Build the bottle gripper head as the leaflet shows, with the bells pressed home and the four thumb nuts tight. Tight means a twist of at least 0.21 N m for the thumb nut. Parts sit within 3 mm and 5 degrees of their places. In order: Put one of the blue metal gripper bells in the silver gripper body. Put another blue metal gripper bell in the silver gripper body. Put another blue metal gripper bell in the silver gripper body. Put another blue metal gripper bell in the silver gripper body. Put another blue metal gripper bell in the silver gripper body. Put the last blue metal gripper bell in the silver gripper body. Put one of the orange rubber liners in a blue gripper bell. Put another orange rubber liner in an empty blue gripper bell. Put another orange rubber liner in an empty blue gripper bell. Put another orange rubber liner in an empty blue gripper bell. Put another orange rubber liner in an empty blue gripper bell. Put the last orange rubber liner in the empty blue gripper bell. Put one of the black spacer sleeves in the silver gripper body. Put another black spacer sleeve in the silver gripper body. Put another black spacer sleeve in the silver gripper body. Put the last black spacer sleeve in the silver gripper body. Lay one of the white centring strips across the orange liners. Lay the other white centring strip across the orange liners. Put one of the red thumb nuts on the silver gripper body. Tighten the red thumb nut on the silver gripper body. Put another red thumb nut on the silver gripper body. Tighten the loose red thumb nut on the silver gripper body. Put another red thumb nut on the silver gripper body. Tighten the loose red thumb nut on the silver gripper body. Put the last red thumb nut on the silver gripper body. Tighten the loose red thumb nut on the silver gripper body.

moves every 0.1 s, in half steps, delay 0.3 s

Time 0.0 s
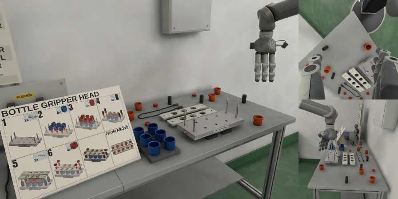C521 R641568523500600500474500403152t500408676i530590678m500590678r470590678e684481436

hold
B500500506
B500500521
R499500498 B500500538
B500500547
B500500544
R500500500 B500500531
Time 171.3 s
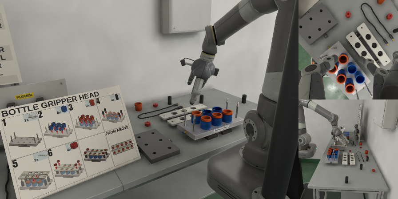C521 R547582489474596510518494598062t500457676i530624657m500542678r470625657e589482393

R469506527511466493500
R469506527511466493500
R470506525509468495500
R474506523509468495500
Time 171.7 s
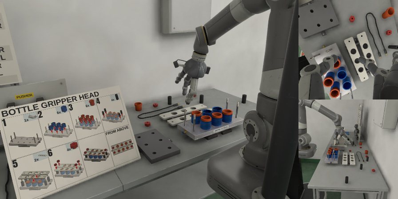C521 R540583495477597511491487599063t500456676i530624657m500542678r470625657e588481401

R473504525511466493500
R469504527511466493500
R466502527508466493500
R469500527508466493500
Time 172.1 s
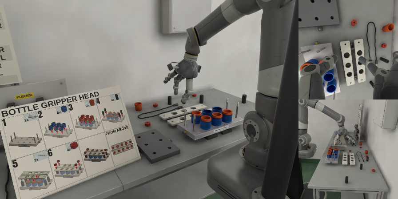C521 R534585500479597512465481592063t500456676i530624657m500542678r470625657e585482408

R470502525508466493500
R472502524508466493500
R470502525509466492500
R470504525509466492500
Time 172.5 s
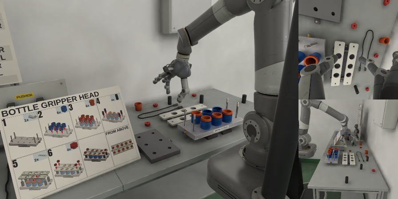C521 R527585506481597512441479578063t500456676i530624657m500542678r470625657e582483416

R470506525508466493500
R469506527508466493500
R469506527508466493500e492510537
R469506527508466493500
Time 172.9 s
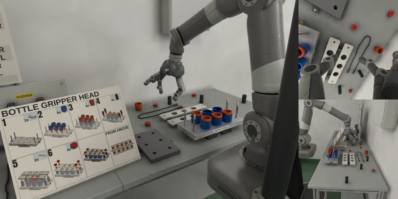C521 R520586511484598513421479558063t500456676i530624657m500542678r470625657e579485424

R471504528508468493500
R468502525506466492500
R469502524506466492500
R469504527506466492500
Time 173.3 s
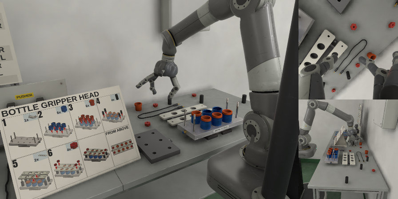C521 R514587518485598514408481534063t500456676i530624657m500542678r470625657e577487432

R471506528506466492500
R471506528506466492500
R471506528506466492500
R468510528506466492500
